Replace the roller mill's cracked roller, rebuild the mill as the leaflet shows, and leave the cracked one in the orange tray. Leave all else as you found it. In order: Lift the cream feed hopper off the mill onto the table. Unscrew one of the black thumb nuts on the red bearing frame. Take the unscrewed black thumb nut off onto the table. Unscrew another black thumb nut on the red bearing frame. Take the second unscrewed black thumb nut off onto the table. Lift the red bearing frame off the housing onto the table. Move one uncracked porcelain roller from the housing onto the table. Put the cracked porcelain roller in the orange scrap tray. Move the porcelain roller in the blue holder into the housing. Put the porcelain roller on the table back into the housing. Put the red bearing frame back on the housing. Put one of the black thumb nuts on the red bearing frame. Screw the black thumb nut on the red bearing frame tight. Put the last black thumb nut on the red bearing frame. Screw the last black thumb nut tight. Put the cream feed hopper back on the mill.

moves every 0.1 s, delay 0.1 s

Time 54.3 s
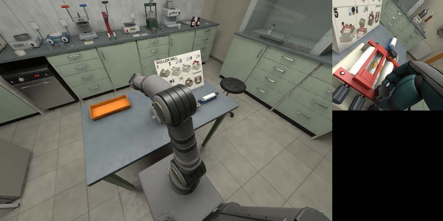C550 R493623370503600499590498544020t513523604i518556605m503556604e508552294 E471550

R500500500500433500500
R500500500500435500500
R500500501501440500500
R500500501501445501500
R500500501501450501500
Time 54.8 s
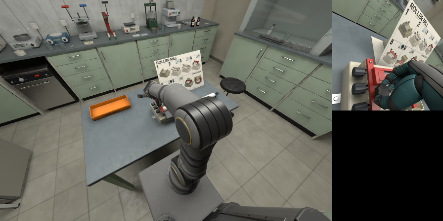C550 R491623371503600501518499598020t514524604i518557605m503555605e519548278 E471550

R500500501501454500500
R500500501501456500500t500511497i499491498
R499501501500456500500
R499501502500455500500
R499500502500454501500m501496498
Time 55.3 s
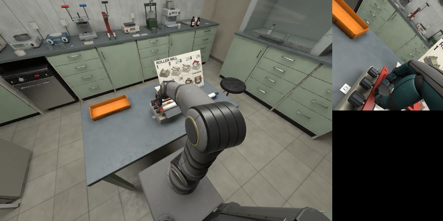C550 R490623370502600502454498589020t514524604i518557605m503556605e523548277 E471550

R499500502501453501500
R499500502501452501500
R499500502500449501500e470510539
R499500501500445501500
R499500501499441500500
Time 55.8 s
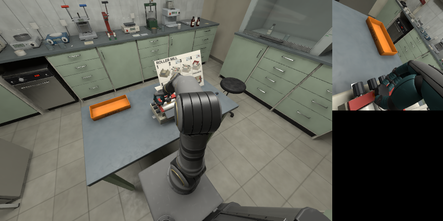C550 R489623369499600503409498542020t514523604i518557605m504556605e516549288 E471550

R499500501499436500500
R499501501499433500500
R500501500498431501500
R500501500498430500500t499512497m500497499e484533543
R500501500498431500500
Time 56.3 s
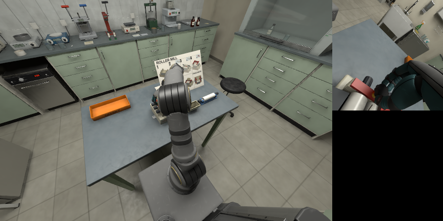C550 R489622367497600502410499456020t514523604i518557605m504555605e506558307 E471550

R499500500498446500500
R499498500498467500500e498513514
hold
R500498500
hold
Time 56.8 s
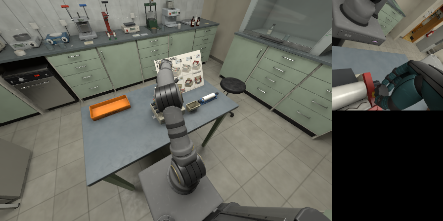C550 R490622366497600499457498410020t513523604i518557605m503556605e503567317 E471550

hold
R500494500
R500487500500502500500
R500482500501514500500
R499480500501528500500
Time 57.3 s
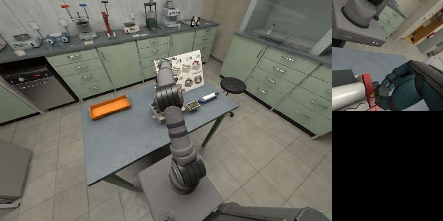C550 R490621366497600498458497409020t512523604i518557605m503556605e504567317 E471550

R495483499501544500500
R489488498500555500500
R481498497501562501500
R474508496501565501500t502512497
R469516495502567502500
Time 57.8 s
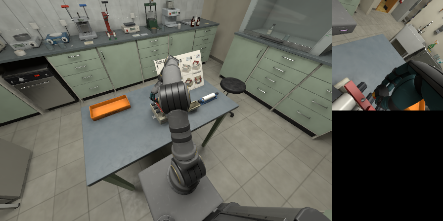C550 R486615367498600502414499448020t512523604i518556605m503556605e508558307 E471550

R466521495502567501500
R465524495503567501500
R466525495503564501500
R469528495503558501500
R473530495503550501500
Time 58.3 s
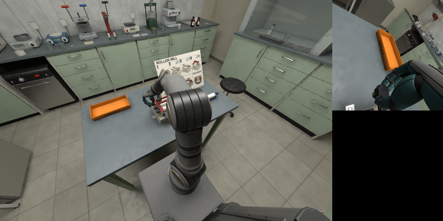C550 R472624367501600505408499539020t513523604i518557605m503556605e514549287 E471550

R477533496503541500500
R480535497503533501500
R484540498503522501500
R488545499502513501500
R494542500
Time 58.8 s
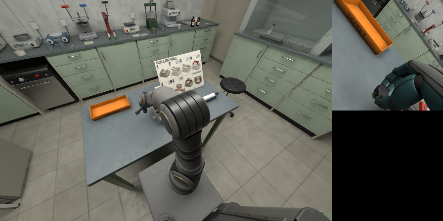C550 R463637366504600507445497583020t513523604i518556605m503556605e509550285 E471550

R498535500
R501524500
R501515500
hold
R500503500
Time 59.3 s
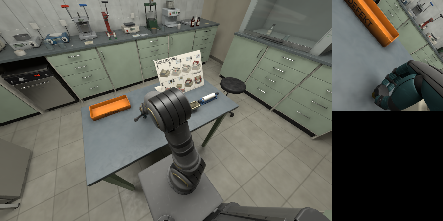C550 R462651366504600507449496586020t513523604i518556605m503556605e503553292 E471550

hold
hold
R500500501
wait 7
Rt502512497i499492498
Rt501506499i500496499m500498499
Rt500499500i501500500m500501500
Ri500501500
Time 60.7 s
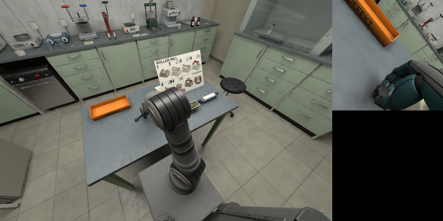C550 R462651366504600507449496586021t513523605i518557605m503556605e503553292 E471550

Rt500499500i500502500m500502500
Rt500498500i499502500m500502500
Rt500497500i500504500m500504500
Rt500490500i500508500m500509500
Rt500492500
hold
